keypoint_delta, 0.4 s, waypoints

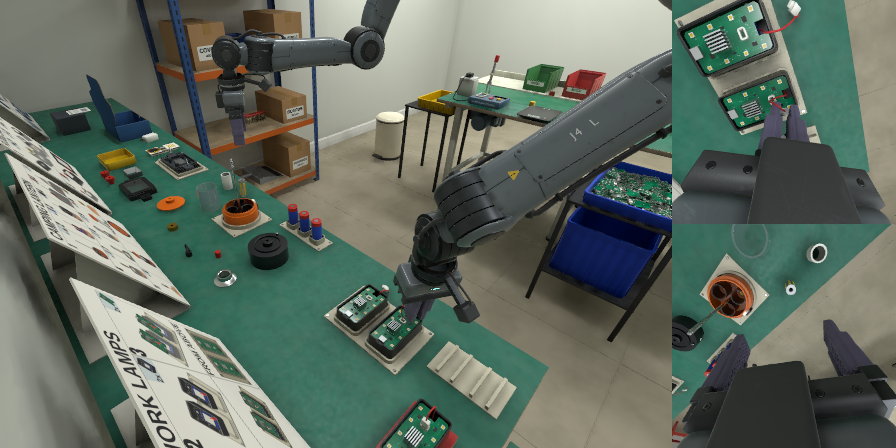R -270 365 963, 0 100 0, -18 0 98, 94. L 145 507 444, -5 98 17, 97 1 23, 10. Base. Camera 575, 0 57 82, 100 0 0

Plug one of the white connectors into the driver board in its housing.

R500500500 L473501504524500479536500516 B500500500
